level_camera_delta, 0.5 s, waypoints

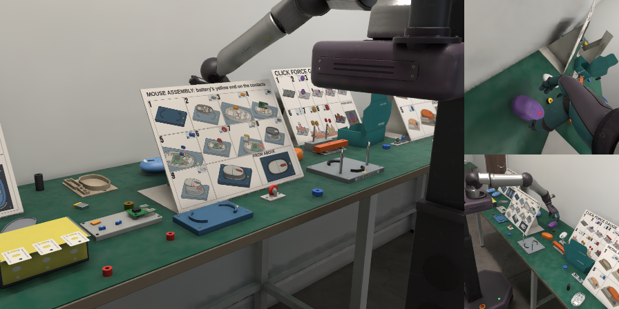R 2 306 1381, 0 100 0, 59 0 81, 71, tips 15 4 124, 24 90 125, 6 90 125, -10 40 67, -22 39 60. Base. Camera 1187, 0 27 96, 100 -1 0

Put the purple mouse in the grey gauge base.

R503559497501501500501t500500500i500500500m500500500r500500499l500500500
